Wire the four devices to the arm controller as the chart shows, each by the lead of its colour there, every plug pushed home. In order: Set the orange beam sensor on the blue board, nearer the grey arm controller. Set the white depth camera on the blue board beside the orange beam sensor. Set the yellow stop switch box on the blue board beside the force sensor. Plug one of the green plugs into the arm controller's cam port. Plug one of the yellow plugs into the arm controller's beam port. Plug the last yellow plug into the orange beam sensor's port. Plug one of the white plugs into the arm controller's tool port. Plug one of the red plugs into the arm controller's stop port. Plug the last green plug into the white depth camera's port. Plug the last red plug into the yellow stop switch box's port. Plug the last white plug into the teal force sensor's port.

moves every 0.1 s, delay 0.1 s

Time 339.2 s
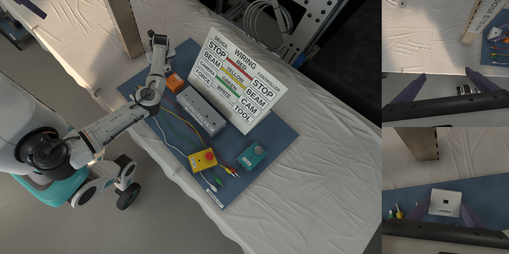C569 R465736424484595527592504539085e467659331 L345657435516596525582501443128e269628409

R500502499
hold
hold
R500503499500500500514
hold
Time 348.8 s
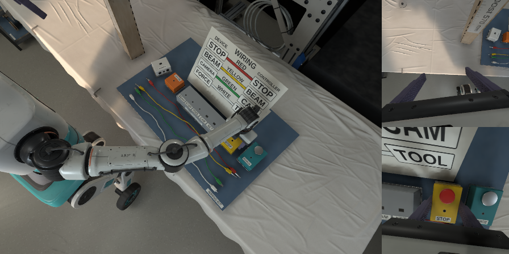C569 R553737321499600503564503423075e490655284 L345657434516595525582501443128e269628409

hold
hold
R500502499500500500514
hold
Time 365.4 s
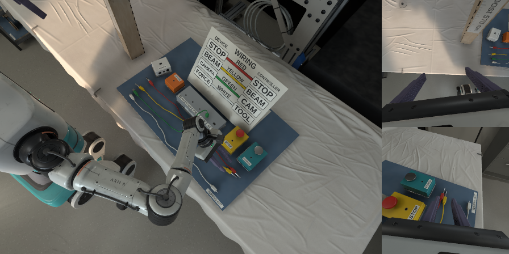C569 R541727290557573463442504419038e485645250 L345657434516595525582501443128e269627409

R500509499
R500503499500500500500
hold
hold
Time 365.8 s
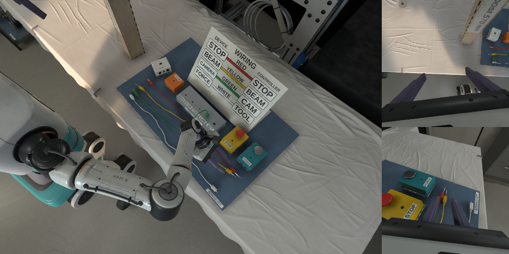C569 R541731289560570461443504418038e486647253 L345657434516595525582501443128e269627409

R499505502500502500471
R498510504500504500500
R499513503500503500500
R500513501
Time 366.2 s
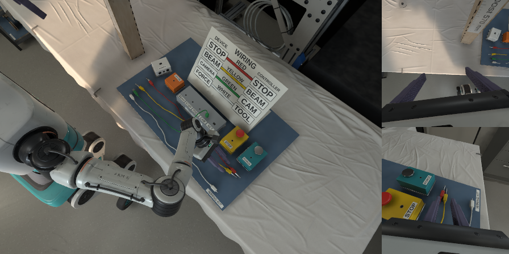C569 R541734291559570459440504420023e487648256 L345657434516595525582501443128e269627409

R500512499
R499509501
R499506501
R500503499500500500528
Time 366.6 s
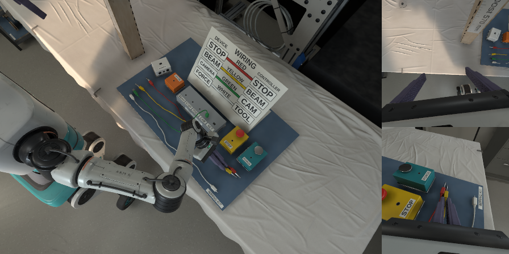C569 R541738291559570459439504421007e488650258 L345657434516595525582501443128e269627409

R501501499
hold
hold
hold
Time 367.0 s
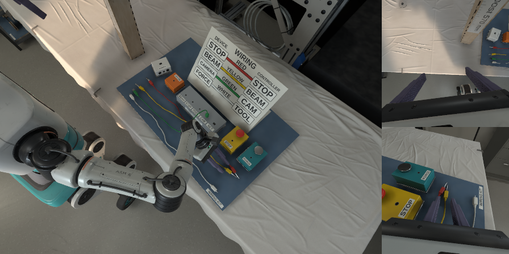C569 R541739290559570459439504421035e488650258 L345657434516595525582501443128e269627409

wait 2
R503500498
R506500495500500500493
R508500494
R509500494500500500487
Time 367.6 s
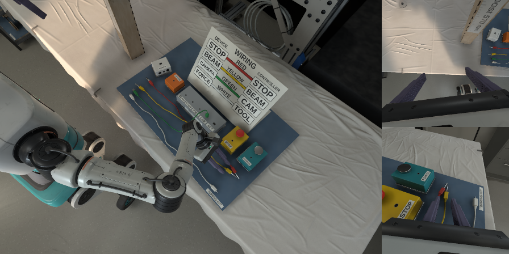C569 R542739289559570459439504421035e488650258 L345657434516595525582501443128e269627409

R508500494
R506500496500500500492
R504501498
R502503498
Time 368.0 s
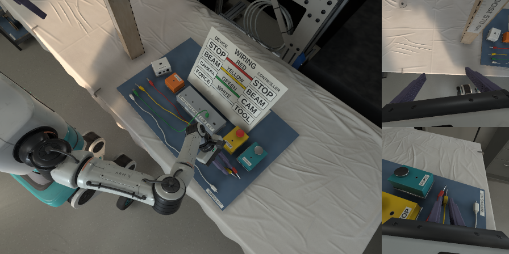C569 R545739287559570459439504421021e487650257 L345657434516595525582501443128e269627409

hold
hold
R500503499500500500479
hold
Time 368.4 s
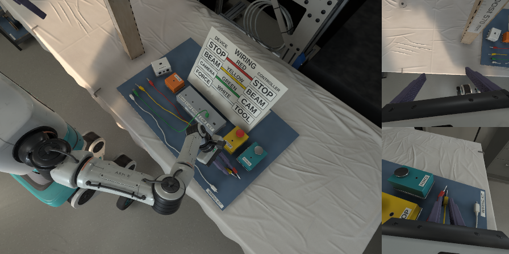C569 R546739287559570459440505420021e487650257 L345657434516595525582501443128e269627409

hold
hold
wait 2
R501497499
R501491499
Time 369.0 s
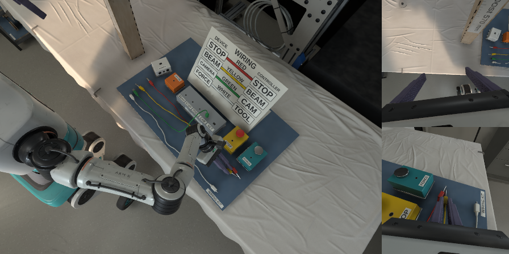C569 R546739287559570459440505420013e487650257 L345657434516595525582501443128e269627409

R500485500
R500484501
R500490501
hold
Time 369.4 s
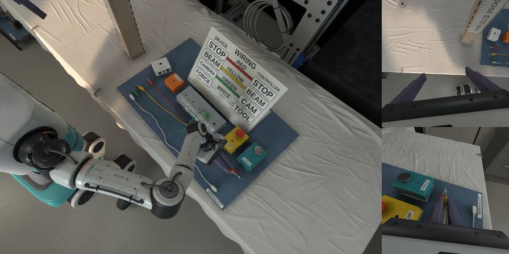C569 R546733287559570459440505421013e487648254 L345657434516595525582501443128e269627409

hold
hold
R500484503503502504500
R499468505506503508500
R495460508508504511500
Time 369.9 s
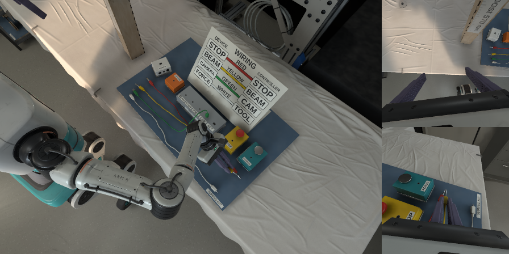C569 R546730287557572460439505421013e486647253 L345657434516595525582501443128e269627409

R493458511510505512500
R490456518510506512500
R487457525511506512500
R482461532511506512500
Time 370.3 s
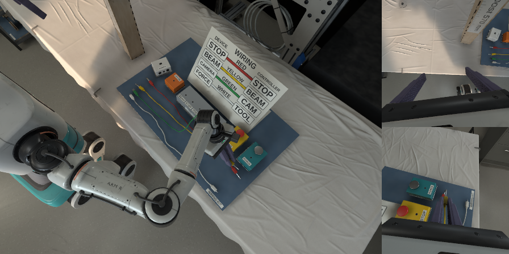C569 R543712293541586468432505427013e485642249 L345657434516595525582501443128e269627409

R479465535511506512500e506490516 Le501500500
R477469540512506512500
R476471545513507512500
R475477547513507512500
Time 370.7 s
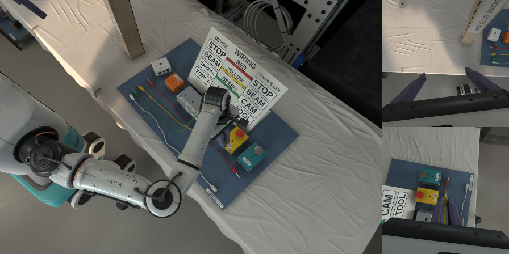C569 R534695308522596482425505434013e487638255 L345657434516595525582501443128e269627409

R475480548514506511500
R474482548514506511500
R473484548514506511500
R473489549515506510500
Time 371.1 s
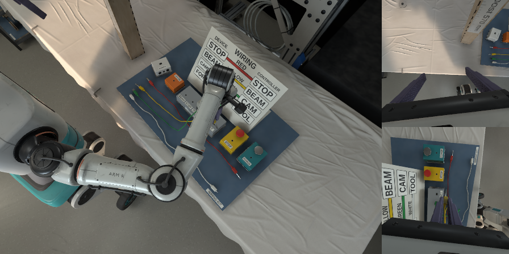C569 R523686329504600501418504443013e490636264 L345657434516595525582501443128e269627409

R472492549515506510500e501499509
R472496549516506510500
R472500550516506509500
R473506549516506509500
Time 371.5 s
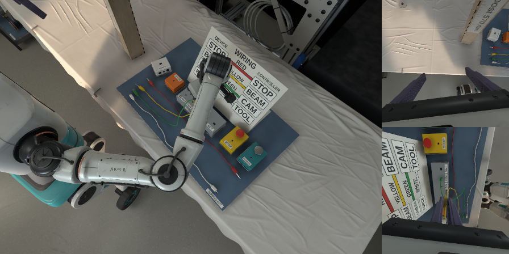C569 R511682351490597524413503451013e490636269 L345657434516595525582501443128e269627409

R474513546516506509500
R478525539516506508500
R484537531516506507500
R491542520515505506500
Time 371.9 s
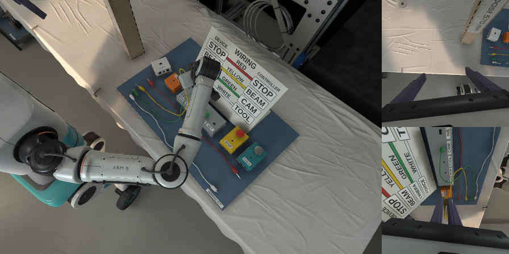C569 R500688371482587546408502460013e491641270 L345657434516595525582501443128e269627409

R497541509513505505500
R500536502511504504500
R502531498509503503500
R501522497
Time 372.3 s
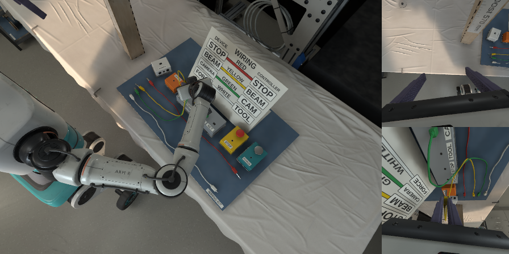C569 R498704377479574564406501467013e489649264 L345657434516595525582501443128e269627409

R500514498501501500500
R500508499
R500506499
hold
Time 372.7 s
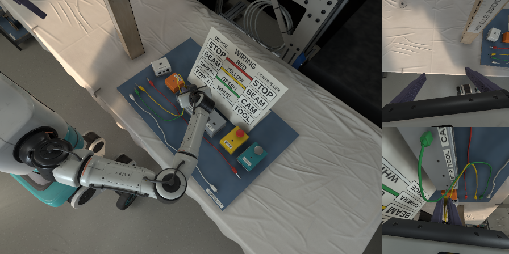C569 R498711376479571567405501469013e488652262 L345657434516595525582501443128e269627409

R500501500
hold
hold
R500504499
R500507498
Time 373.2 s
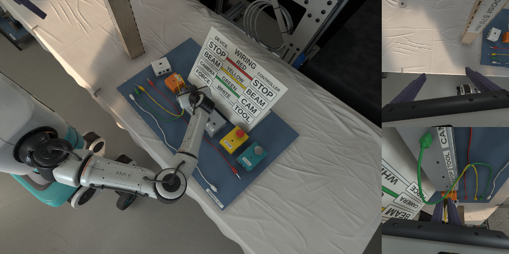C569 R498712376479571567405501469013e488652262 L345657434516595525582501443128e269627409

R501507498
R501506498
R499506499
R499507500
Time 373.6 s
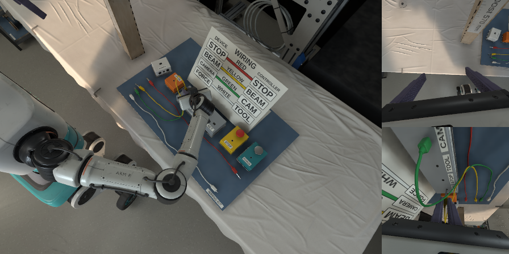C569 R498715375479571567405501469013e488653262 L345657434516595525582501443128e269627409

hold
R500502500
hold
hold
R500504500
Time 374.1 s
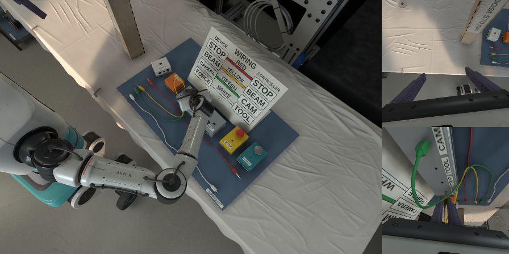C569 R498717375479571567405501469013e488653262 L345657434516595525582501443128e269627409

R500508500
R500511500
R500513501
R500513501
